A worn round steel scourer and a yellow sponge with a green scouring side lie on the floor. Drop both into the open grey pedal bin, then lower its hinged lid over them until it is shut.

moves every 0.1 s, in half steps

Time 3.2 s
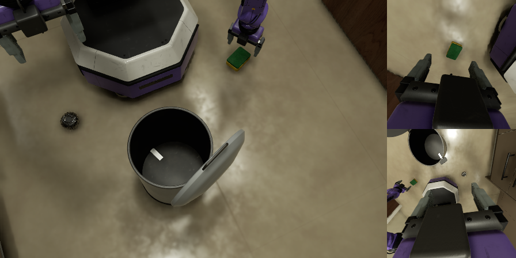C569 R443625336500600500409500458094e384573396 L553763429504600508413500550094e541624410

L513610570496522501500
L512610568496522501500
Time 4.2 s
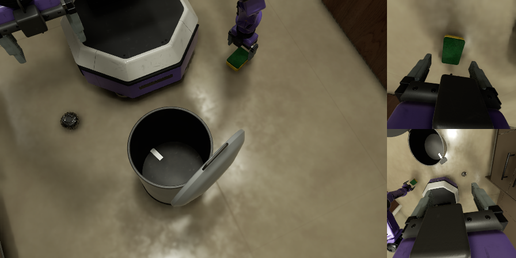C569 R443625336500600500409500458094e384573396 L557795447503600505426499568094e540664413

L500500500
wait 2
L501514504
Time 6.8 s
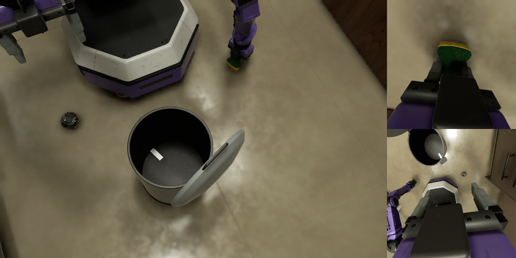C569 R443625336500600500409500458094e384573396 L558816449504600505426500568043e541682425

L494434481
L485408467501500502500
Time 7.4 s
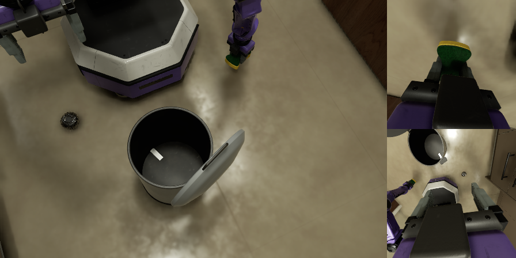C569 R443625336500600500409500458094e384573396 L553793437504600504426500567043e536659410

L461404408
L458406406
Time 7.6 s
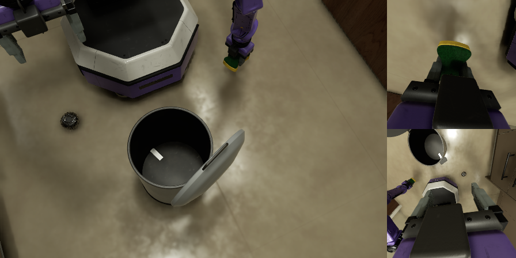C569 R443625336500600500409500458094e384573396 L550785430503600505426499567043e536649407

L455410403
L457410403501502504500
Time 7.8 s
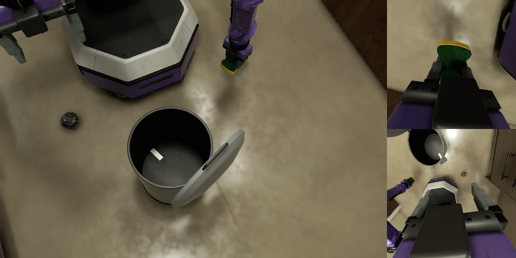C569 R443625336500600500409500458094e384573396 L546777422503600505426499567043e534640406

L456410401
L456408399
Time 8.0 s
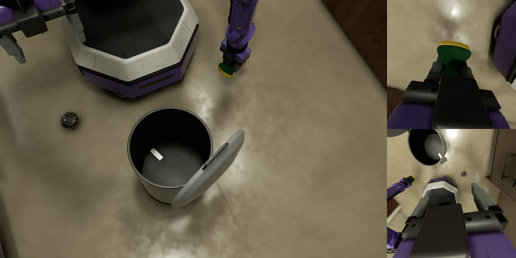C569 R443625336500600500409500458094e384573396 L542769413502600505426498568043e535630407

L454406399
L452406400499500503500
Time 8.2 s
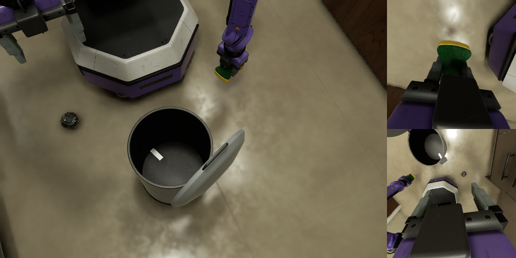C569 R443625336500600500409500458094e384573396 L538761405501600505427497568043e536622408

L452406400499500504500
L453406402497500505500
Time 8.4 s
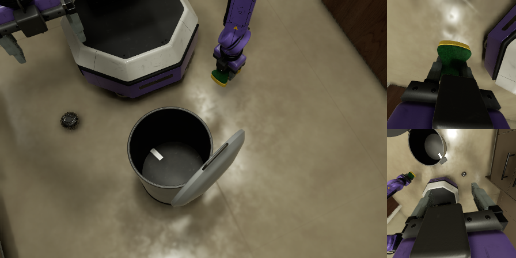C569 R443625336500600500409500458094e384573396 L534753396501600505427497568043e536616411

L451406403
L449406405497502503500
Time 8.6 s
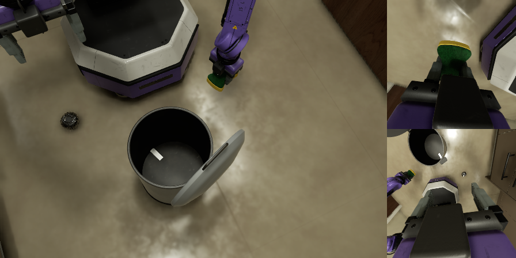C569 R443625336500600500409500458094e384573396 L530745388500600504427497568043e537611413

L447408406497502503500
L448410408495502504500
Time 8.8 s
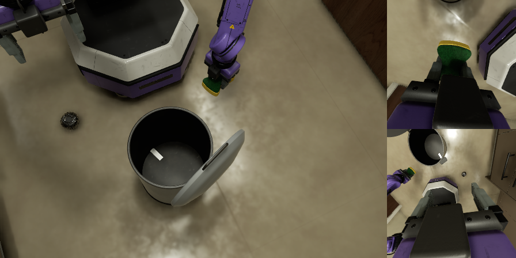C569 R443625336500600500409500458094e384573396 L526736379499600503427497568043e537607415

L446412406495502504500
L442414403493502504500
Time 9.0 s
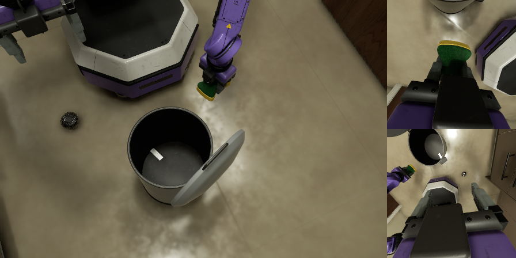C569 R443625336500600500409500458094e384573396 L522731373498600502427497569043e535604416

L437422401491500505500
L432436396489500506500
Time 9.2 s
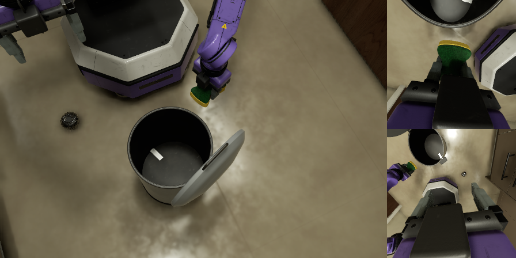C569 R443625336500600500409500458094e384573396 L516721363497600499428498569043e533603416

L426460392490500508500
L422484387490502508500
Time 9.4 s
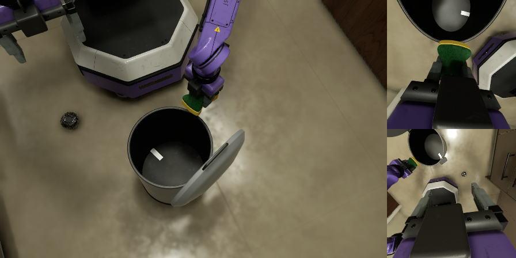C569 R443625336500600500409500458094e384573396 L511718356495600497428499569043e531604414

L423518389490500508500
L425546394489500506500
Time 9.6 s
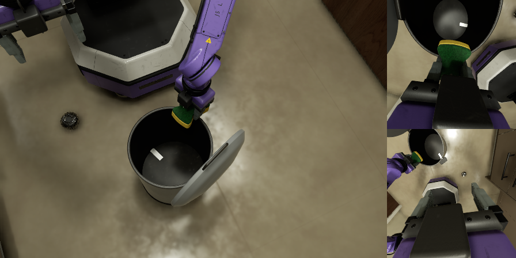C569 R443625336500600500409500458094e384573396 L503717344493600494428499569043e527610410

L433574406489500506500
L444588420489500506500
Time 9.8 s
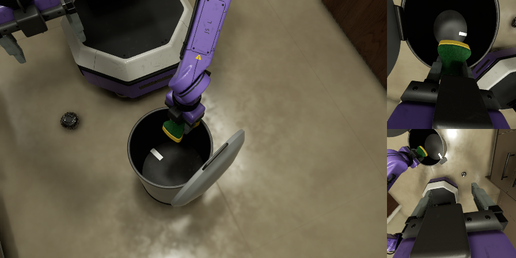C569 R443625336500600500409500458094e384573396 L497722335491599492428499569043e522619405

L459592440
L472584459492500503500
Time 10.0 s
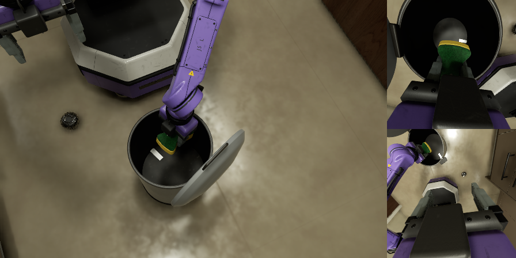C569 R443625336500600500409500458094e384573396 L493728330490599490428499569043e518630402

L484564478
L494544489
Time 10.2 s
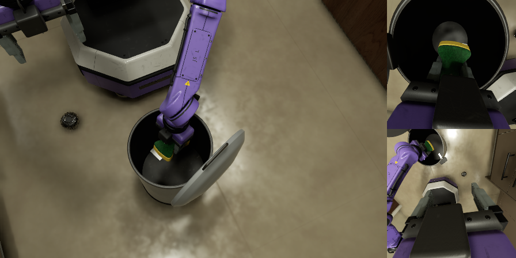C569 R443625336500600500409500458094e384573396 L490737327489599489428500570043e516638402

L501524496
hold
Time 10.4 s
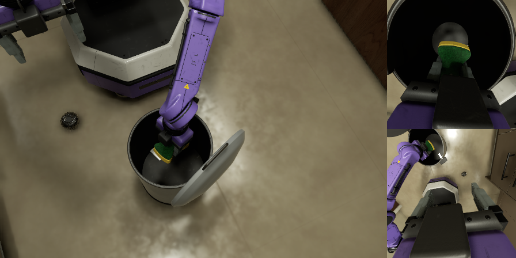C569 R443625336500600500409500458094e384573396 L490739326489599488428500569043e515640402

L500504500
hold
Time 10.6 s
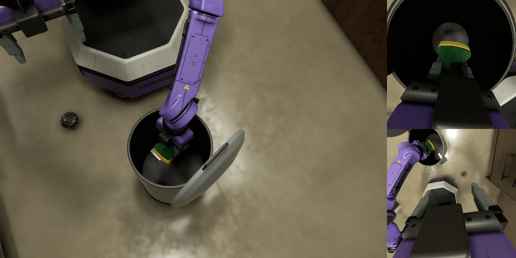C569 R443625336500600500409500458094e384573396 L490740326489599488428501569043e515641402

hold
L500500500500500500540
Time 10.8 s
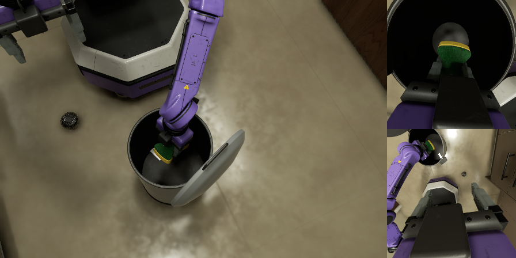C569 R443625336500600500409500458094e384573396 L490740326489599487428501569043e515640402

L500500500500500500540
L500500500500500500539
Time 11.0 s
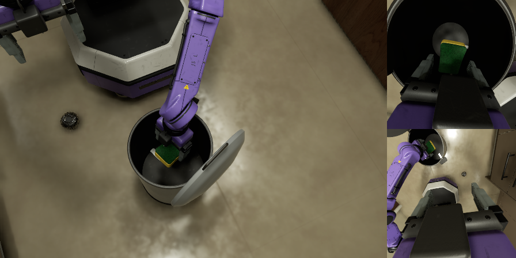C569 R443625336500600500409500458094e384573396 L490740326489599488428501569083e515641402

hold
hold
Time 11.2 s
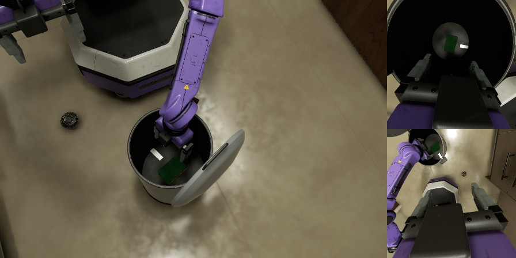C569 R443625336500600500409500458094e384573396 L490740326489599487428501569094e515641402

hold
R500502500 L500498500
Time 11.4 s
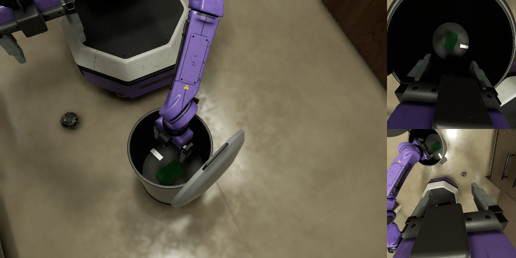C569 R443625336500600500409500458094e384573396 L490740326489599487428501569094e515641402

R498514501 L501484502
R494530500503500501500 L506466506500496500500
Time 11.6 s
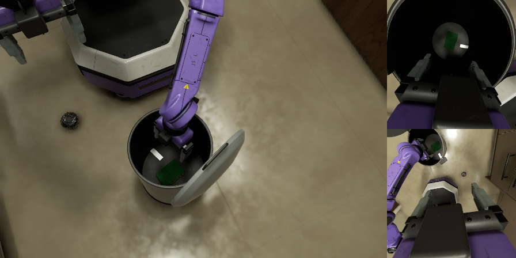C569 R443626336500600500409500458094e384573396 L490739326489599487428501569094e515640402

R486562503504498501500 L522440522500492500500e534422508
R480592503505498503500 L541424541500484500500
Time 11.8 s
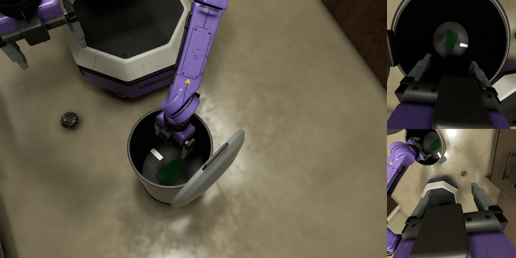C569 R441632336500600502409500458094e383573395 L492733328490599487426501567094e517634402

R477616506505498503500 L566426564500478500500
R475626508505498503500e476522472 L582442582501474502500
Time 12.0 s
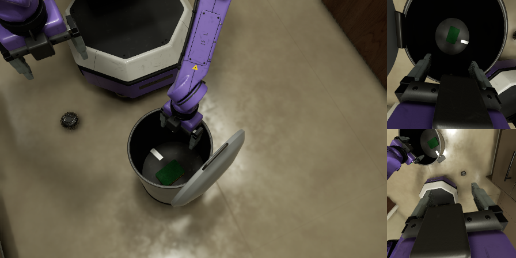C569 R439642336498600503410500457094e381574393 L498727334491598486422502562094e522623404

R474628511505498503500e475526468 L594460593501472502500
R473628513e478526467 L596470599501470502500
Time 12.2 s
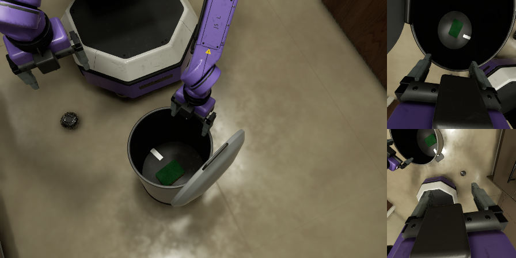C569 R438651337498600505410500457094e379577390 L504724340491598485418501557094e527614408

R471626514503498501500e485524467 L599476600501468502500
R470626516503498501500e489524466 L601476601503468501500
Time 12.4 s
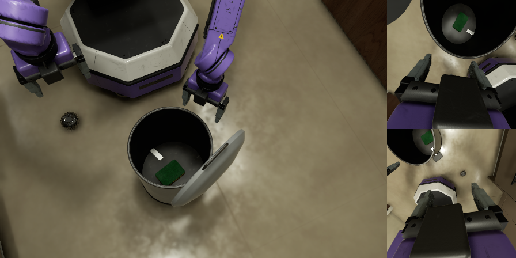C569 R435662338497600506410500457094e377579387 L513722348492598483413501549094e531606413

R470626518503498501500e492526465 L598474598503470501500
R469626521503498501500e498528463 L592470594503472501500
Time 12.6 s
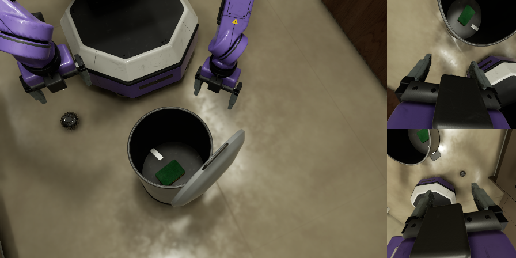C569 R432676340497600507410500456094e377581384 L523719359493598483408500539094e535600418

R468626523503498501500e502530461 L580474583503476501500
R466624524e505532458 L568482570502480499500
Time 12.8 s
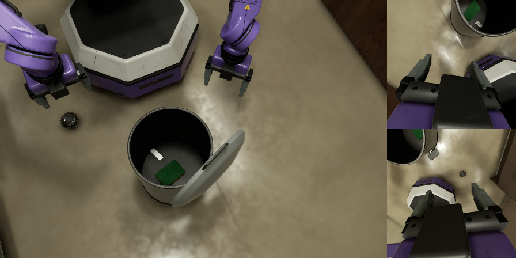C569 R430684341496600508410500455094e377583380 L529717364494598483406500534094e539596423

R466624524e509534457 L551492551502484499500
R466622524500500500500e515534455 L532498534502488499500
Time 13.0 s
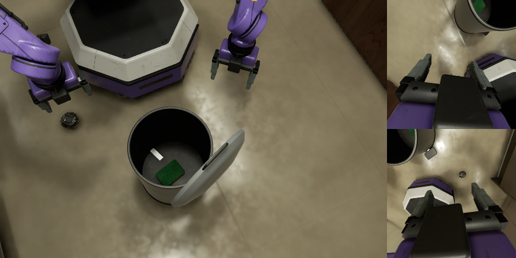C569 R426698344496600508411500455094e377586377 L534716370495598482404500528094e540593427

R464622525e520538453 L516500518
R463620527501500502500e525542454
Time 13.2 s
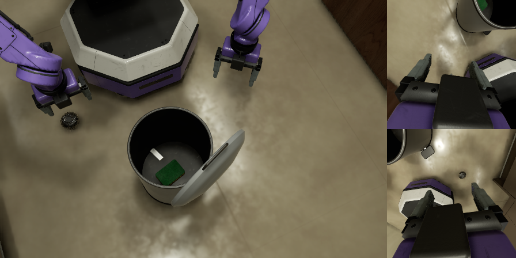C569 R423709346496600508411500455094e379589372 L536716371495598483403500526094e541592428

R460618530
R456618532
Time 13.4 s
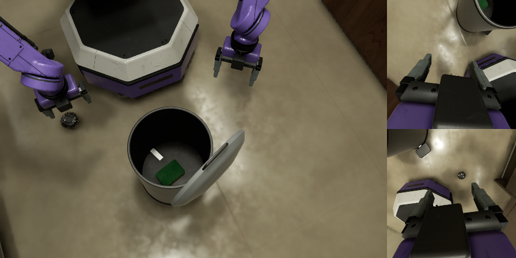C569 R420719349495599509411499455094e382594368 L536716371495598483403500526094e541593428

R456616534
R454616534e547558453
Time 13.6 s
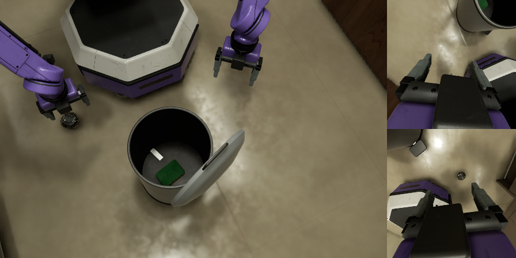C569 R416730352495599509411499455094e385598364 L536716371495598483403500526094e541592428

R453616535e556564452
R450616534e575572454
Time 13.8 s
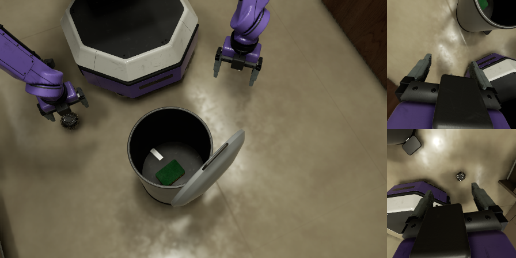C569 R412740355495599509411499455094e390603360 L536716371495598483403500526094e541592428

R449618536
R448616540e677596481
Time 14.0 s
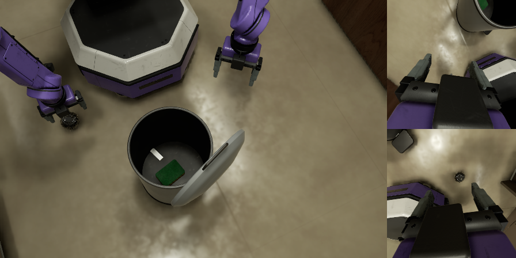C569 R407750358495599509411499455094e398610356 L536716371495598483403500526094e541592428

R449614542e692618499
R449610536e660636512
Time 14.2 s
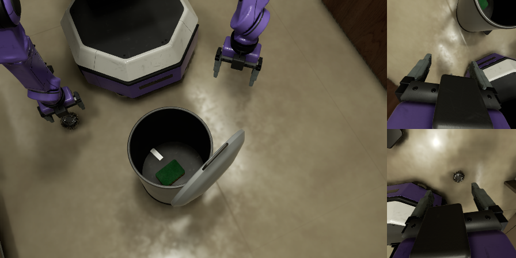C569 R402761362495599509411499455094e414620355 L536716371495598483403500526094e541592428

R451610535
R449610536
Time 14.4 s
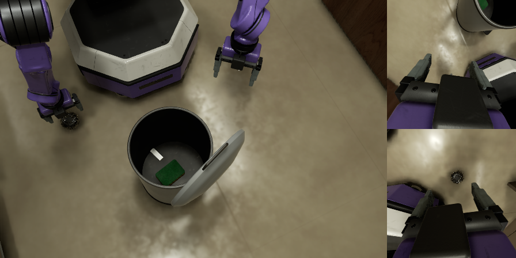C569 R399768364495599509411499455094e425632356 L536716371495598483403500526094e541592428

R448608539
R448602539
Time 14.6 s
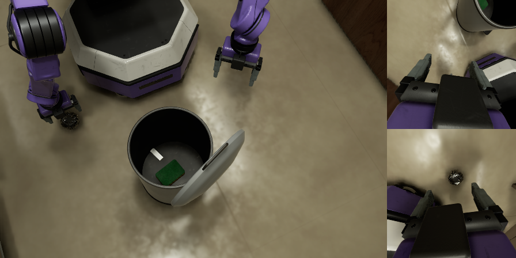C569 R393780369495599509411500455094e427644356 L536716371495598483403500526094e541592428

R454592532
R462576525500500500500
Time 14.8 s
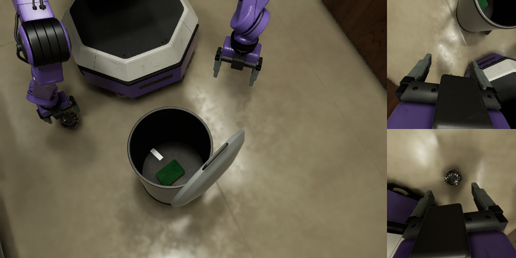C569 R389788371495599509411500455094e426654358 L536716371495598483403500526094e541592428

R474556517
R485536511
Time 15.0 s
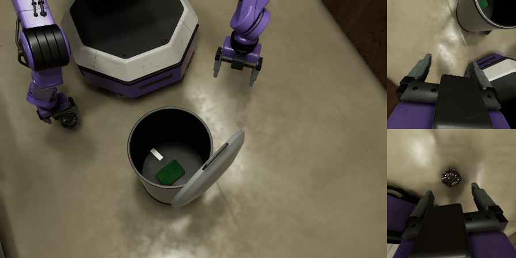C569 R387793373495599509411500455094e424660358 L536716371495598483403500526094e541592428

R493520504
hold
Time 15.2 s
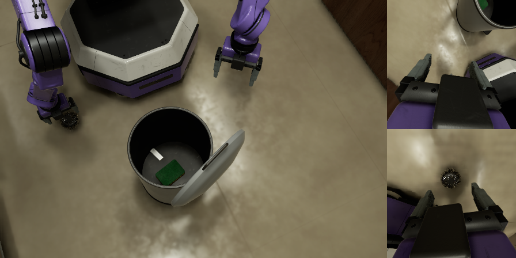C569 R387794373495599509411500455094e423663359 L536716371495598483403500526094e541592428

hold
hold
R499522503
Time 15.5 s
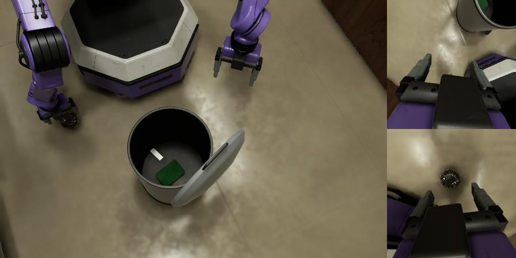C569 R387794373495599509411500455094e423663359 L536716371495598483403500526094e541592428

R498546507
R497576509
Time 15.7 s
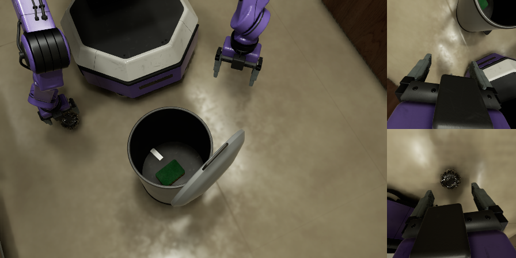C569 R386798374495599509411500455094e422666360 L536716371495598483403500526094e541592428

R497588509e472576530
R496586508
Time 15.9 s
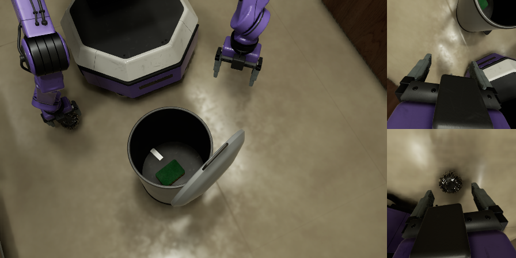C569 R386803374495599509411500455094e419672362 L536716371495598483403500526094e541592428

R496572508
R499552504
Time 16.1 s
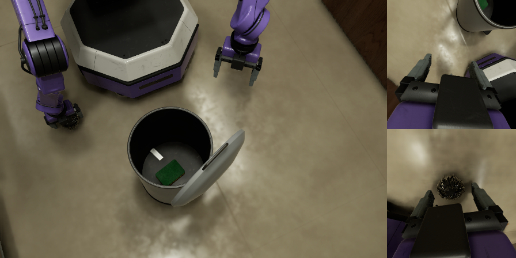C569 R386811375495599509411500455094e416678365 L536716371495598483403500526094e541592428

R499534503
hold
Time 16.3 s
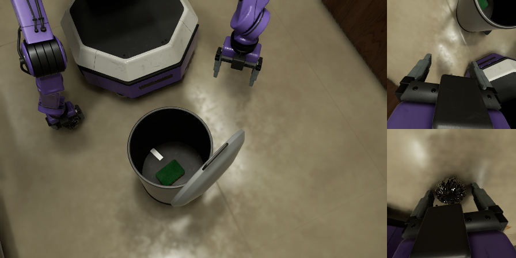C569 R386816376495599509411500455094e414681366 L536716371495598483403500526094e541592428

R499506498
hold
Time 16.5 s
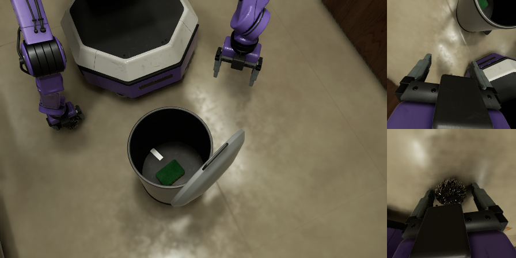C569 R386817376495599509411500455094e413682366 L536716371495598483403500526094e541592428

R499500498500498500460
R500500500500498500460
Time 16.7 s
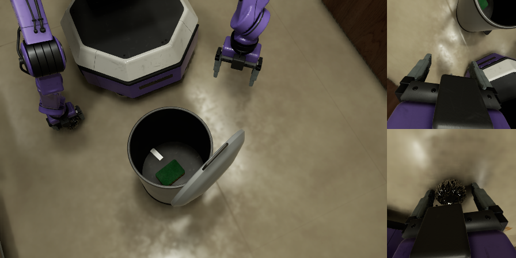C569 R386817375495599509411500455083e413682366 L536716371495598483403500526094e541592428

R500500500500500500464
hold
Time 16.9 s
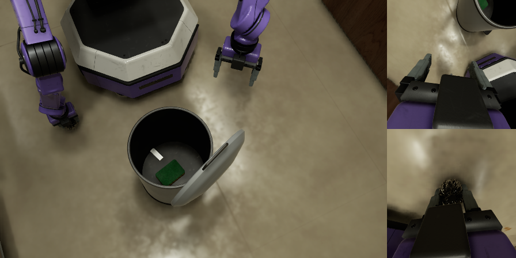C569 R386817375495599509411500454049e413682366 L536716371495598483403500526094e541592428

hold
hold
